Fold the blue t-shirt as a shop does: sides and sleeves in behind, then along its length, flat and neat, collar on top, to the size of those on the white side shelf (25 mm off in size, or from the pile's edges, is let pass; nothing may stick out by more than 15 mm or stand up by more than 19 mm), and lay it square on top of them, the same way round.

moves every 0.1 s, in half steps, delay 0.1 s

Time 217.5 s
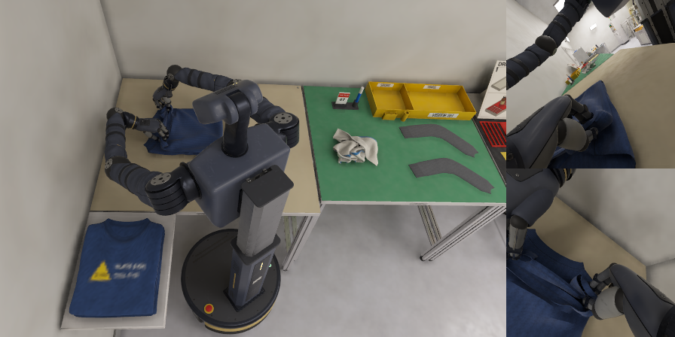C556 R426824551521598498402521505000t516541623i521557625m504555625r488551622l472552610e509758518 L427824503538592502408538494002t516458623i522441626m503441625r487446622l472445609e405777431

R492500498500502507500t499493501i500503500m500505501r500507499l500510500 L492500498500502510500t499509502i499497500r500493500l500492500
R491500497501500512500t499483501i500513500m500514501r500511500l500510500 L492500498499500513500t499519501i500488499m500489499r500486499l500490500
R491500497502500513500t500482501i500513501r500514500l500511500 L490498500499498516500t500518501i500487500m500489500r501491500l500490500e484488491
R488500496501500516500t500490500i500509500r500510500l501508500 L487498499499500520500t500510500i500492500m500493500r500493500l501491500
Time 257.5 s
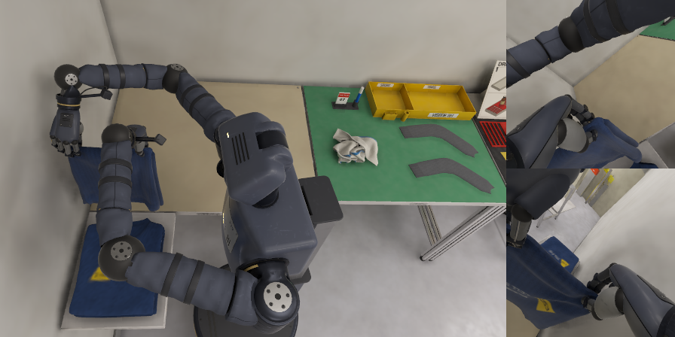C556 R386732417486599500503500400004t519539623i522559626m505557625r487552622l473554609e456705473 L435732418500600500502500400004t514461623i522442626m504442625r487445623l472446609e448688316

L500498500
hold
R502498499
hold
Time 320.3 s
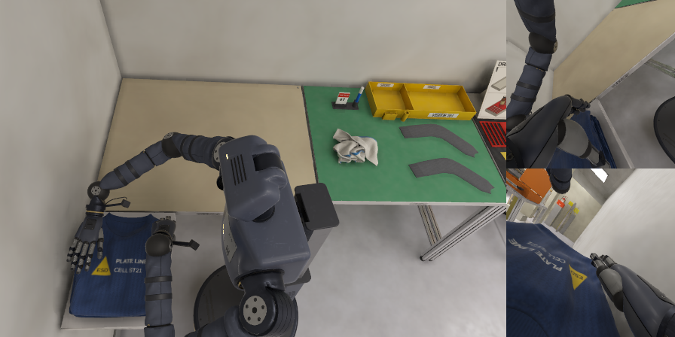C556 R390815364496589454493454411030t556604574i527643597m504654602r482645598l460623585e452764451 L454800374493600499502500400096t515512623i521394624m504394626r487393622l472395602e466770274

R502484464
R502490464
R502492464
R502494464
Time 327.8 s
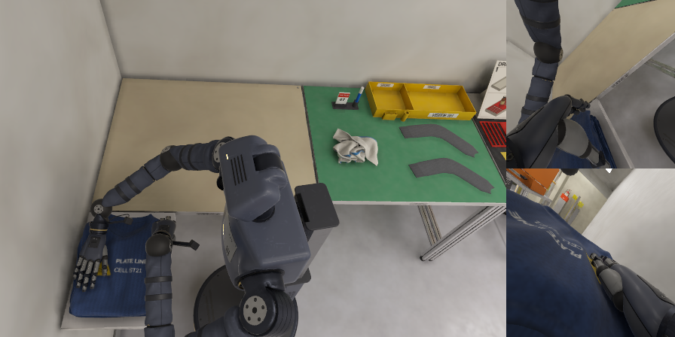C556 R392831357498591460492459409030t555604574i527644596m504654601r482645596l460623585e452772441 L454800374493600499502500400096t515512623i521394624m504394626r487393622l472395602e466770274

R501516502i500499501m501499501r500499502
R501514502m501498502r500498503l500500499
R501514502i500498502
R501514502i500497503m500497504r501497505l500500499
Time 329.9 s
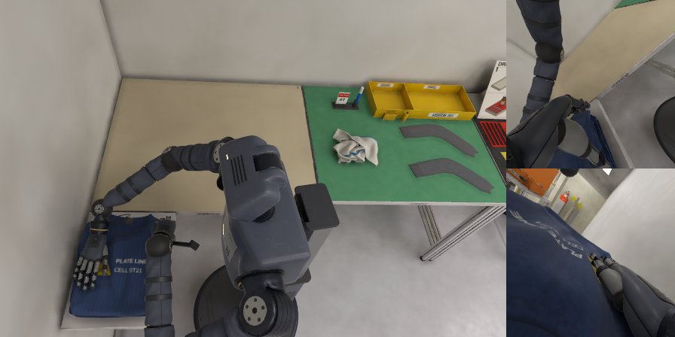C556 R392830357498591459492459409028t555604574i526641599m504651604r482645595l461623585e453773441 L454800374494600499502500400096t515512623i521394624m504394626r487393622l472395602e466770274

R499462503t501500500i501500500m501499502r500501501
R499460506i501503497m500502498
R499460516502500499500i501503496m500504496r500500502
R498460528m500504496
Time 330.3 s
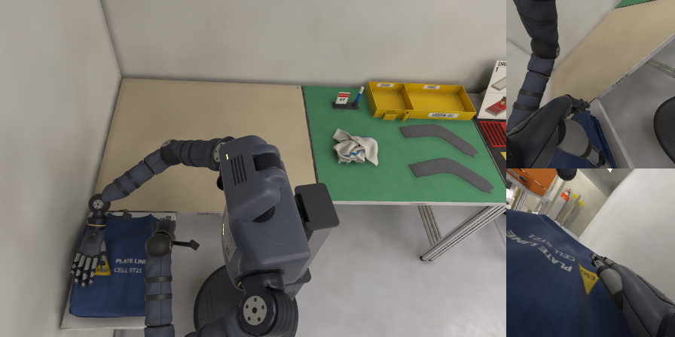C556 R392822358498592461492461408027t555604574i527642599m505650606r482646595l461623585e452768446 L454800374493600499502500400096t515512623i521394624m504394626r487393622l472395602e466770274

R497462538502498499500m500503497
R496464544i500501499e503472532
R496468544503500501500e503472532
R498472543e508478529
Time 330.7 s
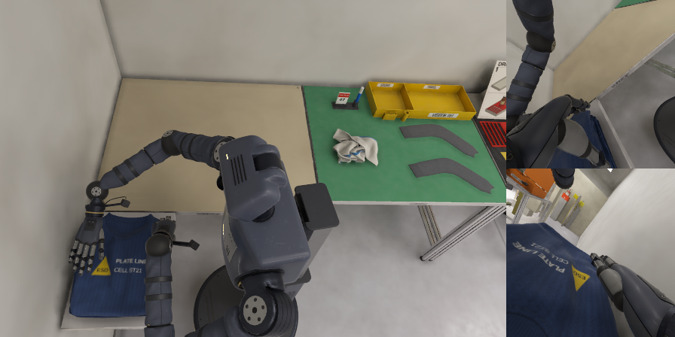C556 R391814367498593462493462408030t556604574i527643597m505653602r482645597l461623585e452763452 L454800374494600499502500400096t515512623i521394624m504394626r487393622l472395602e466770274

R497476541502500499500e507480524
R497480541502500499500
R497482541502500499500
R497482541503500501500
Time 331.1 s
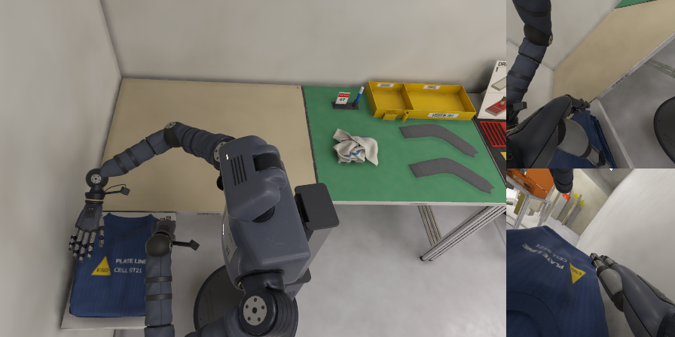C556 R390809376498593464492464407030t556604574i527644597m505654602r482645597l461623585e454758458 L454800374494600499502500400096t515512623i521394624m504394626r487393622l472395602e466770274

R497486538
R498488536502500499500
R498492533
R497494527502500499500
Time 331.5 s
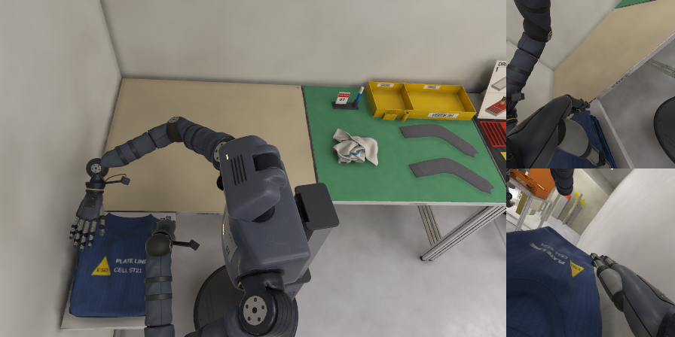C556 R390806385498594465492465407030t556604574i527644597m505654602r482645597l461623585e456756462 L454800374493600499502500400096t515512623i521394624m504394626r487393622l472395602e466770274

hold
hold
hold
R500500500
hold
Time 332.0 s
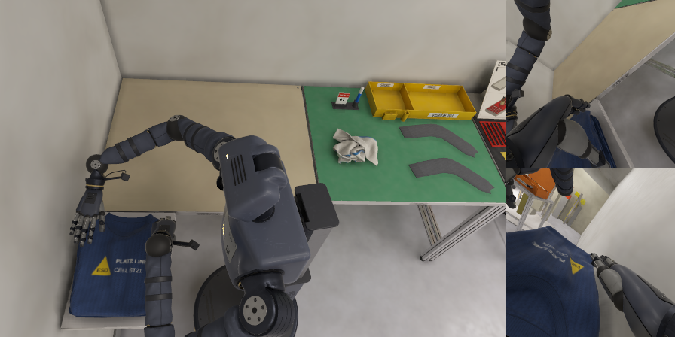C556 R389805387498594466492466406030t556604574i527644597m505654602r482645597l461623585e457755463 L454800374494600499502500400096t515512623i521394624m504394626r487393622l472395602e466770274

R501494494503500501500
R503486486506500501500
R504480481509500499500
R503474476510500500500
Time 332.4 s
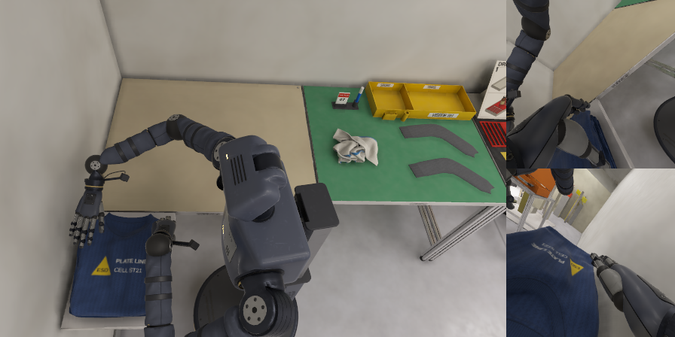C556 R390804386498595469492468405030t556604574i527644597m505654602r482645597l461623585e456754463 L454800374494600499502500400096t515512623i521394624m504394626r487393622l472395602e466770274

R503472473512500499500
R502470472512500499500
R503468469512500499500
R504466468514500500500
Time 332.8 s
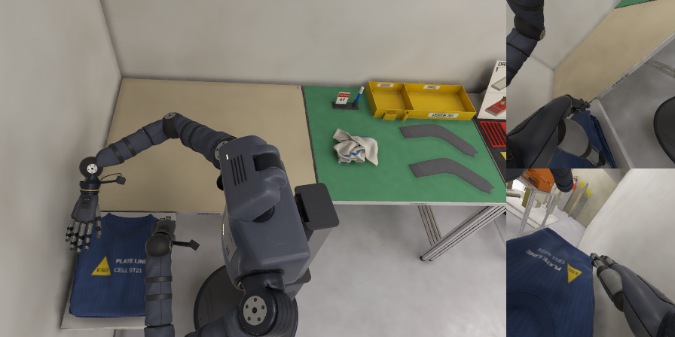C556 R390798380499597477492477403030t556604574i527644597m505654602r482645597l461623585e453750462 L454800374493600499502500400096t515512623i521394624m504394626r487393622l472395602e466770274

R504466468514500500500e474474487
R504466468514500500500
R504468468513500498500
R503470469512500499500
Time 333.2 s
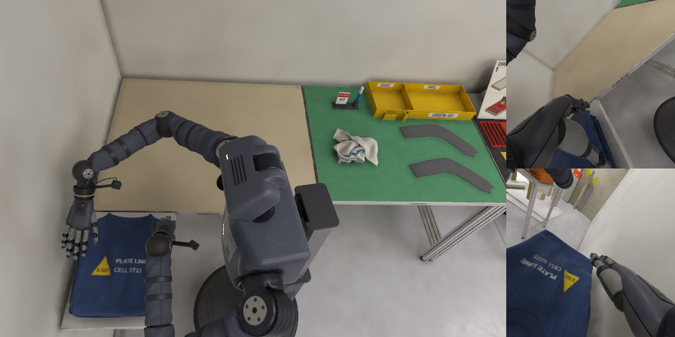C556 R391790373499599488492488401030t556604574i527644597m505654602r482645597l461623585e447745459 L454800374493600499502500400096t515512623i521394624m504394626r487393622l472395602e466770274

R502472472512500499500
R503472473512500499500
R504476478510500500500
R504480481507500500500
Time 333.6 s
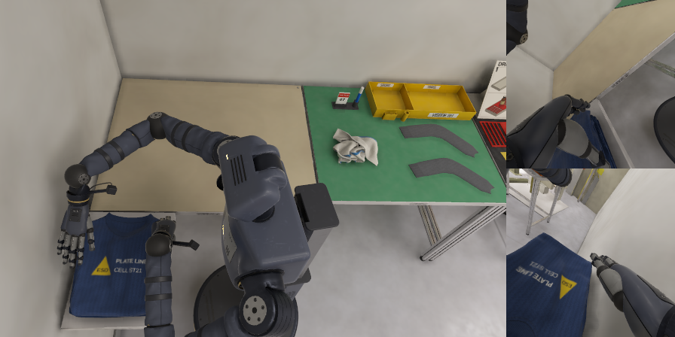C556 R392784367500600497492497400030t556604574i527644597m505654602r482645597l461623585e442742454 L454800374493600499502500400096t515512623i521394624m504394626r487393622l472395602e466770274

R501486487504500499500
hold
hold
hold
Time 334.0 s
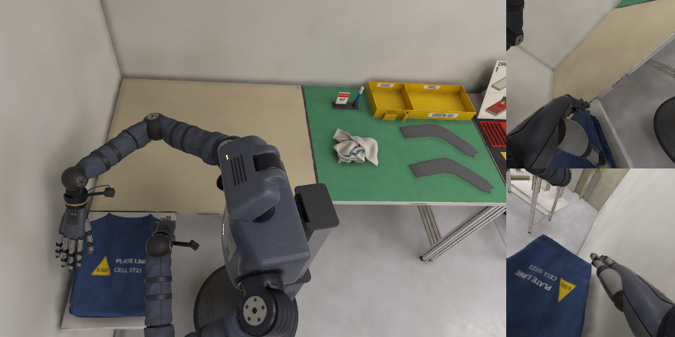C556 R392782365500600500492500400030t556604574i527644597m505654602r482645597l461623585e439740452 L454800374493600499502500400096t515512623i521394624m504394626r487393622l472395602e466770274

Rt500499502i500498503m500496504
Rt499494508i501490510m500467522r501485513l500497503
Rt495487514i502478519m500412516r504434523l503468519
Rt487481516i502474519m501395472r507398491l513427507
Rt480483512m501427440r506415447l517421471
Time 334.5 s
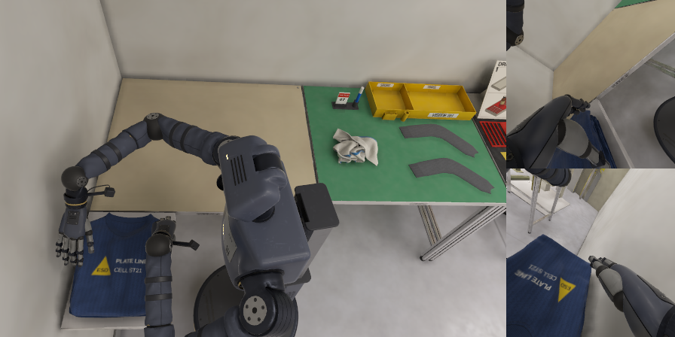C556 R392782365500600500492500400010t553598583i528633607m505613625r484621615l461614593e439740452 L454800374493600499502500400096t515512623i521394624m504394626r487393622l472395602e466770274

Rt484488506i500489505l510450454
Rt491493502i500493503
Rm500501494l503501486
Rr500501495l501502494
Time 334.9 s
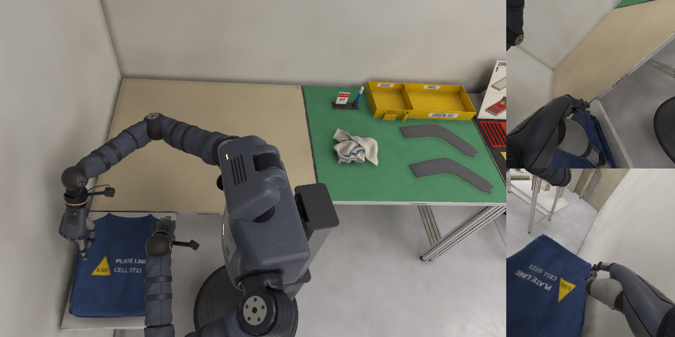C556 R392782365500600500492500400000t534580594i529612620m506540566r490537564l477536561e439740452 L454800374493600499502500400096t515512623i521394624m504394626r487393622l472395602e466770274

R501502502500504500500r500502497
R499504503500510500500t500499500r500500498
R499506503502516499500r500500499
R499508503502518499500
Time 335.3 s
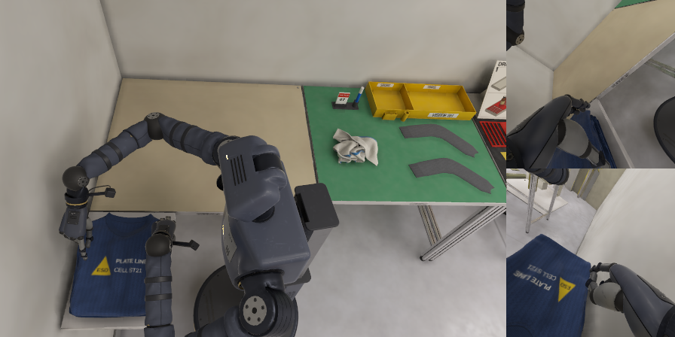C556 R392782366500600500488500401000t533579594i529610621m506541564r490538560l478538555e440741452 L454800374494600499502500400096t515512623i521394624m504394626r487393622l472395602e466770274

R498510504503520501500
R499510506502522499500
R499510506500524500500
R499512506500526500500
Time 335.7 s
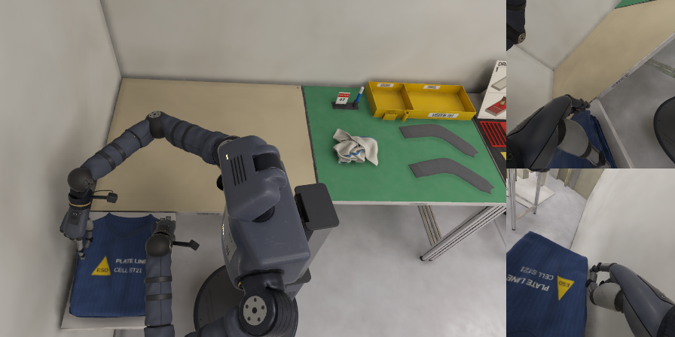C556 R392784367501600502473502404000t533578594i529610621m506541564r490537559l478538555e441741454 L454800374494600499502500400096t515512623i521394624m504394626r487393622l472395602e466770274

R498512504502528499500
R496512505502528499500
R496514505503528501500e503498505
R496516505503530501500e503498505
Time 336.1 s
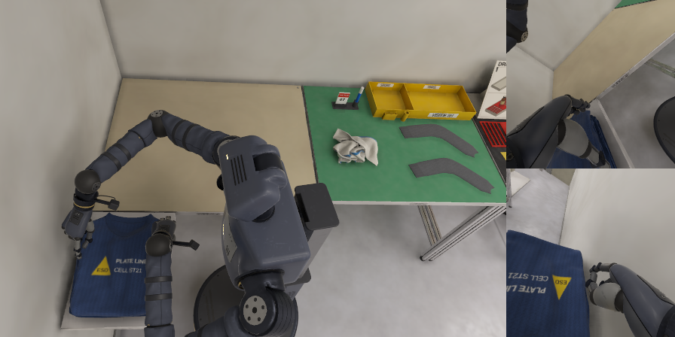C556 R391787368502600502454503411000t533578594i529610621m506541564r490537559l478538555e443741456 L454800374493600499502500400096t515512623i521394624m504394626r487393622l472395602e466770274

R496514505502530499500e502500503
R497514507502530499500
R495516506502530499500
R496516505502532499500
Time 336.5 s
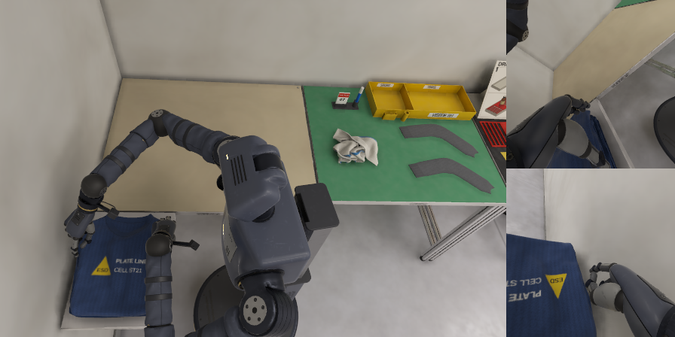C556 R390790369503600503434504425000t533578594i529610621m506541564r490537559l478538555e443741457 L454800374494600499502500400096t515512623i521394624m504394626r487393622l472395602e466770274

R496516505502532499500
R496516505502530499500
R495516506503530498500
R495518506502530496500
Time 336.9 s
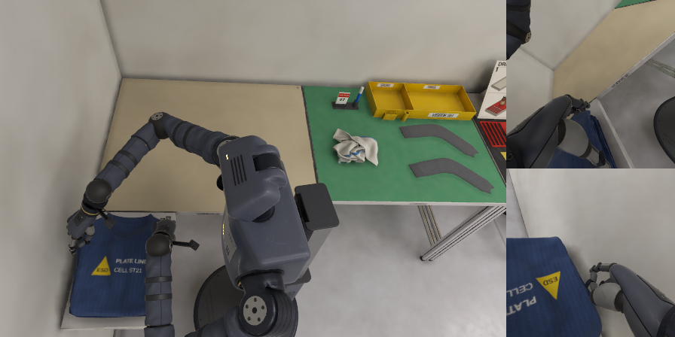C556 R389794371505600503418506443000t533578594i529610621m506541564r490537559l478538555e443744455 L454800374493600499502500400096t515512623i521394624m504394626r487393622l472395602e466770274

R493518505501530497500
R493516505501528497500
R495514506503528498500
R496516505503526498500
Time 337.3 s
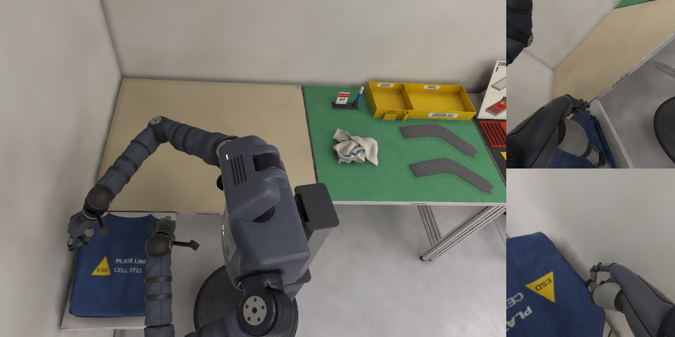C556 R388798372508600502408509463000t533578594i529610621m506541564r490537559l478538555e443747453 L454800374493600499502500400096t515512623i521394624m504394626r487393622l472395602e466770274

R495516503501524497500
R493514505501524497500
R495512503502522499500
R497512502502520499500
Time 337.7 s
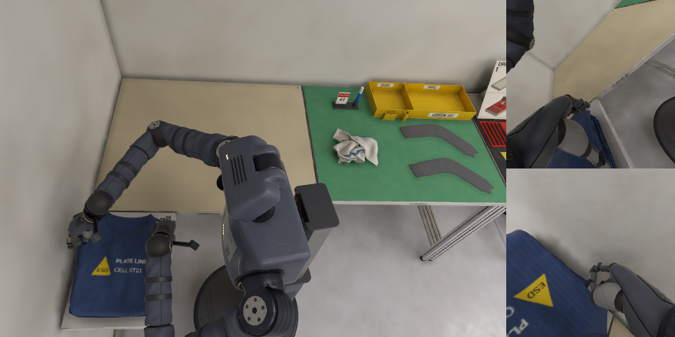C556 R387801373511599501402511482000t533578594i529610621m506541564r490537559l478538555e442749450 L454800374493600499502500400096t515512623i521394624m504394626r487393622l472395602e466770274

R497512502502518499500
R497510502501516497500e494500492
R497506502502510499500
R498502501500504500500
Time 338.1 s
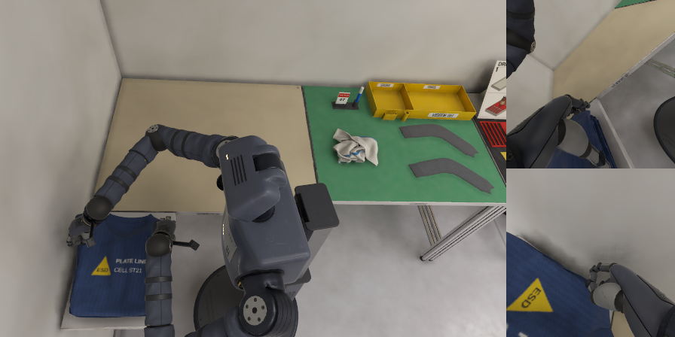C556 R386804373512599500401512496000t533578594i529610621m506541564r490537559l478538555e441750447 L454800374493600499502500400096t515512623i521394624m504394626r487393622l472395602e466770274

hold
hold
hold
R500502500
R497506499
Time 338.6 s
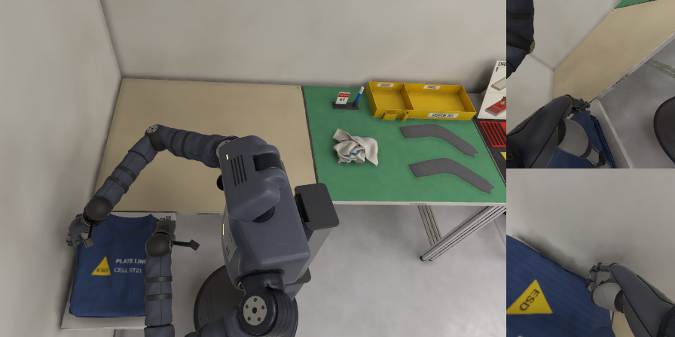C556 R386804374513599500401513498000t533578594i529610621m506541564r490537559l478538555e441750447 L454800374493600499502500400096t515512623i521394624m504394626r487393622l472395602e466770274

R496510501
R496510501
R497510499
R498512501
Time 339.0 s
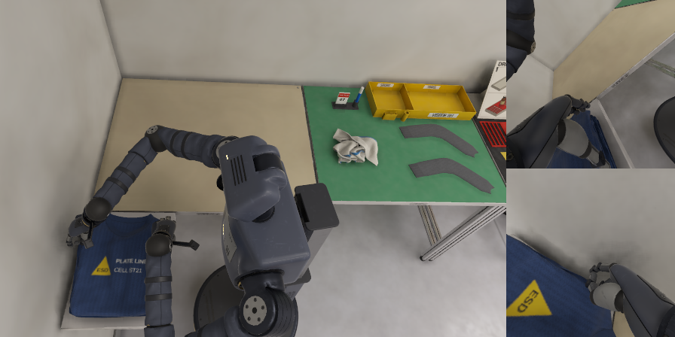C556 R385806374512599500401512498000t533578594i529610621m506541564r490537559l478538555e441751447 L454800374493600499502500400096t515512623i521394624m504394626r487393622l472395602e466770274

R498512501
R500510500
R500510500
R500510500
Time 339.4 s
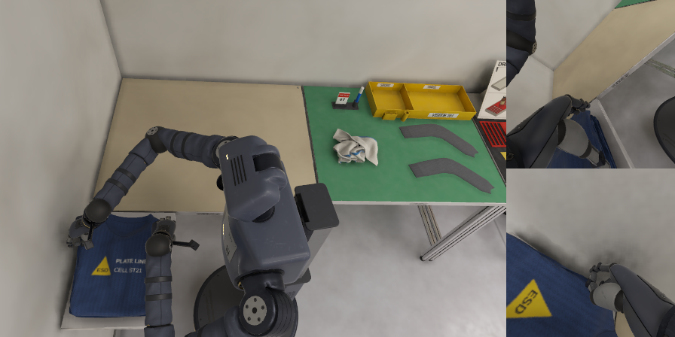C556 R385809374513599500401513498000t533578594i529610621m506541564r490537559l478538555e441752447 L454800374493600499502500400096t515512623i521394624m504394626r487393622l472395602e466770274

R500510500
R500512500
R500512500
R502512499
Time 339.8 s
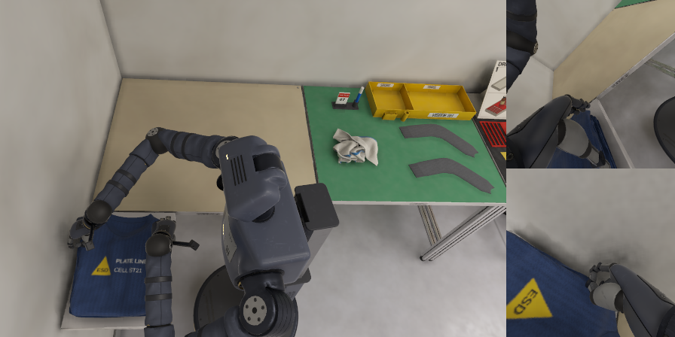C556 R384811374512599500401513498000t533578594i529610621m506541564r490537559l478538555e441753446 L454800374493600499502500400096t515512623i521394624m504394626r487393622l472395602e466770274

R502510499
R500510500
R500510500
R500510500
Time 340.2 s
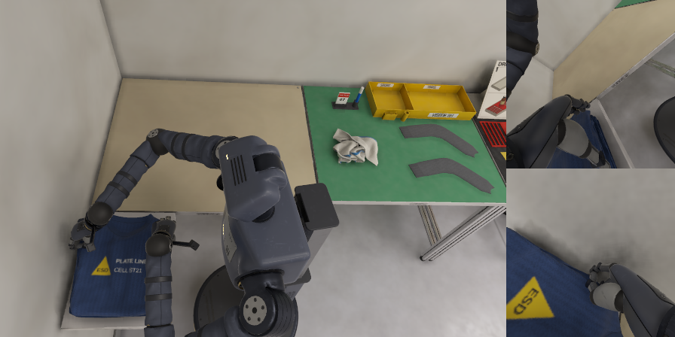C556 R385814374513599500401513498000t533578594i529610621m506541564r490537559l478538555e442754446 L454800374493600499502500400096t515512623i521394624m504394626r487393622l472395602e466770274

R500510500
R500512500
R500512500
R500510500
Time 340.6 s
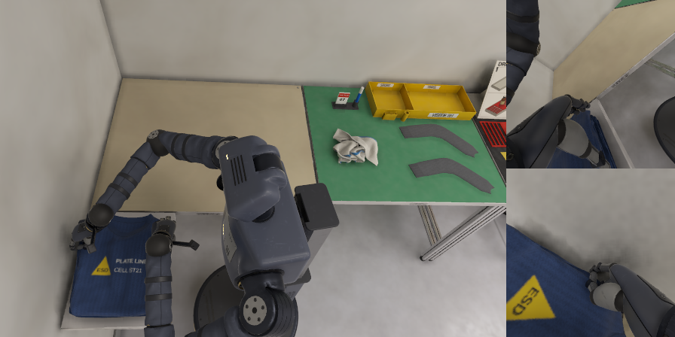C556 R384816374513599500401513498000t533578594i529610621m506541564r490537559l478538555e442755445 L454800374493600499502500400096t515512623i521394624m504394626r487393622l472395602e466770274

R500506500
hold
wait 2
R502498499
R503496501501500497500
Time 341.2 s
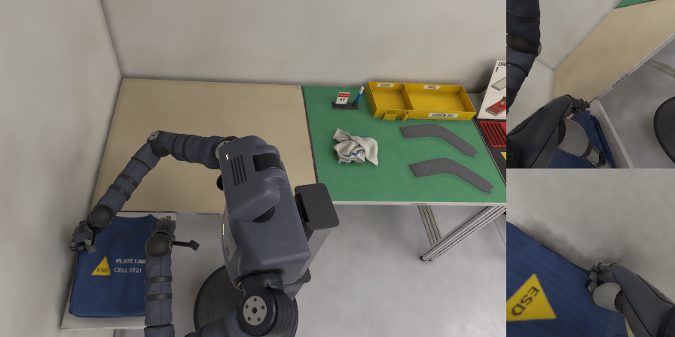C556 R384818374513599500401513498000t533578594i529610621m506541564r490537559l478538555e442756445 L454800374493600499502500400096t515512623i521394624m504394626r487393622l472395602e466770274

R503496501500500493500
R503496501500500493500
R504496499500500493500
R504494499502498492500
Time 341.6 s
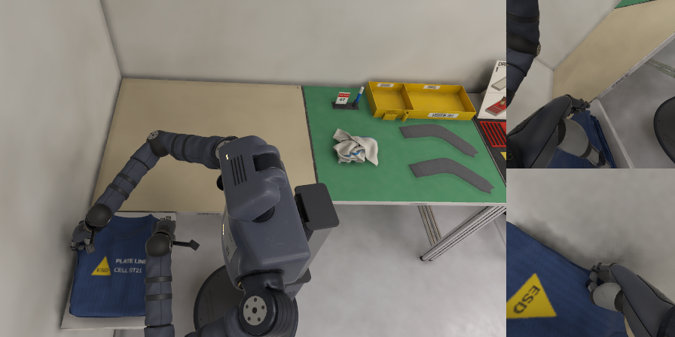C556 R385817374516599500401516498000t533578594i529610621m506541564r490537559l478538555e442755445 L454800374493600499502500400096t515512623i521394624m504394626r487393622l472395602e466770274

R504494499500500490500
R504492499500500490500
R504492499500500490500
R503492501499500488500
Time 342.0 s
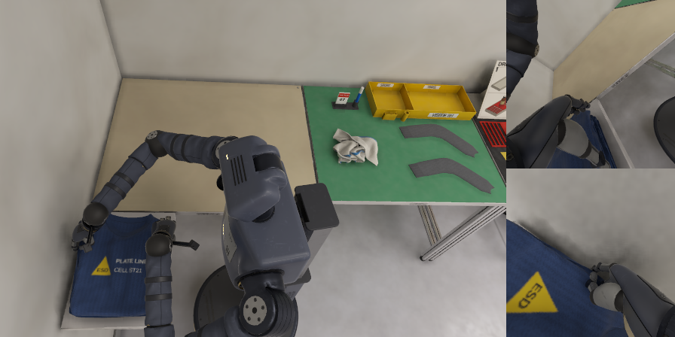C556 R386816374523597501403523497000t533578594i529610621m506541564r490537559l478538555e441754444 L454800374493600499502500400096t515512623i521394624m504394626r487393622l472395602e466770274

R503492501501500487500
R504492499501500487500
R504492499500500486500
R504490499501500487500e490486492
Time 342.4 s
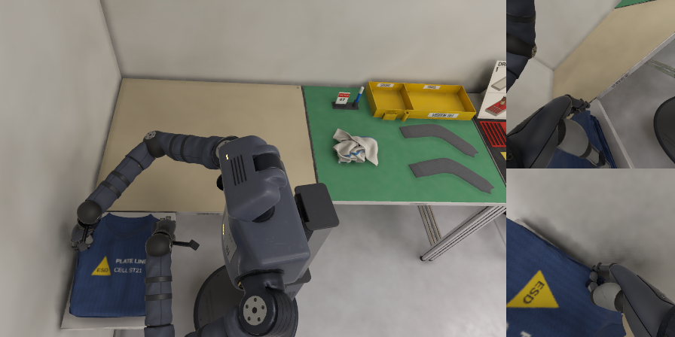C556 R388814374532595501405532497000t533578594i529610621m506541564r490537559l478538555e439753443 L454800374493600499502500400096t515512623i521394624m504394626r487393622l472395602e466770274

R504490499501500487500
R504492499500500486500
R504492499500500486500
R506492501501500487500
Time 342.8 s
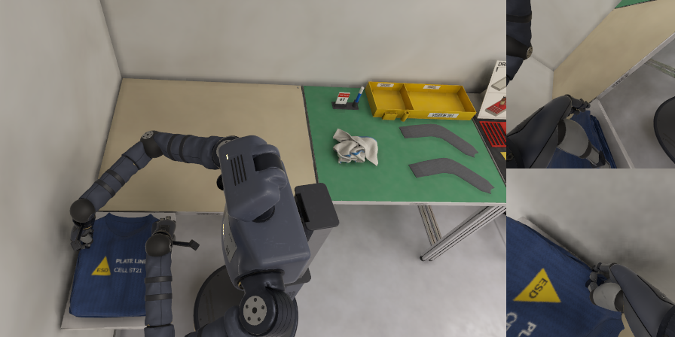C556 R389811374543590501410543498000t533578594i529610621m506541564r490537559l478538555e437751440 L454800374493600499502500400096t515512623i521394624m504394626r487393622l472395602e466770274

R506492501501500487500
R506492501501500487500
R504494499499500488500
R504494499499500488500
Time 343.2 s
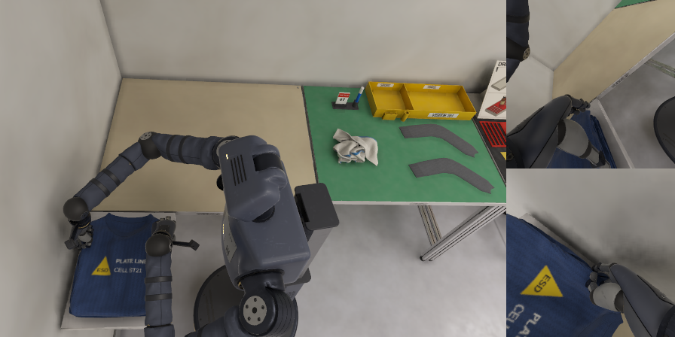C556 R390810374551586502414551498000t533578594i529610621m506541564r490537559l478538555e436750439 L454800374493600499502500400096t515512623i521394624m504394626r487393622l472395602e466770274

R504496499500500490500
R504496499502500492500
R503496501501500494500
hold
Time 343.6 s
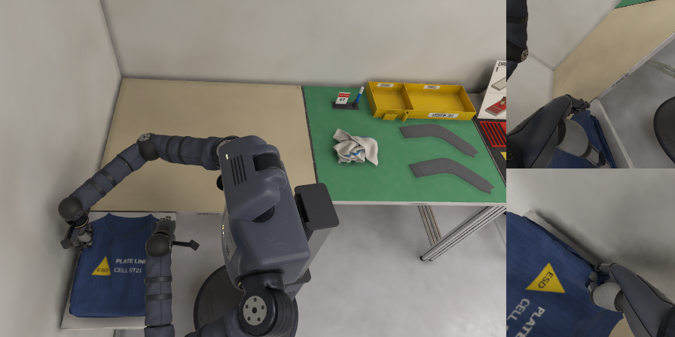C556 R392809374557582502418557498000t533578594i529610621m506541564r490537559l478538555e435750437 L454800374494600499502500400096t515512623i521394624m504394626r487393622l472395602e466770274

hold
hold
R500504500499500503500
R497506499500500507500
R496508501500500510500
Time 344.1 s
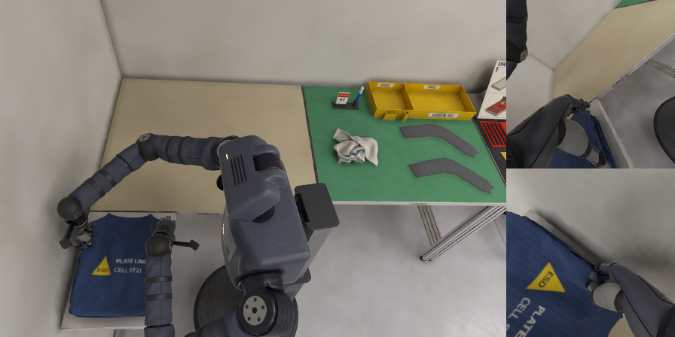C556 R392809374558582501418558498000t533578594i529610621m506541564r490537559l478538555e435750437 L454800374494600499502500400096t515512623i521394624m504394626r487393622l472395602e466770274

R494508499499500513500
R496508501499500513500
R494508502499500513500i500501500
R493506500500500514500
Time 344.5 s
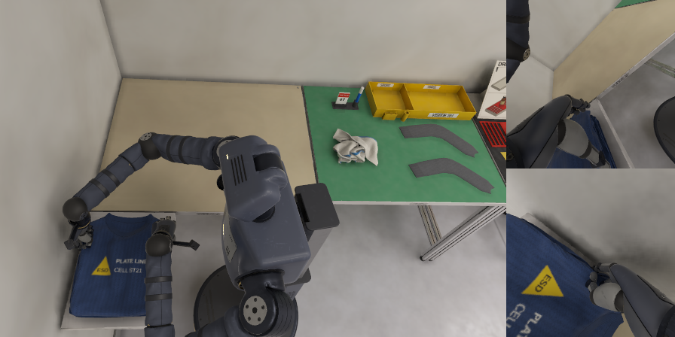C556 R390810374550587501413550497000t533578594i529609622m506541564r490537559l478538555e436751439 L454800374493600499502500400096t515512623i521394624m504394626r487393622l472395602e466770274

R493504500501500516500
R493500500500500517500
R493498500499500520500
R496498501499500523500
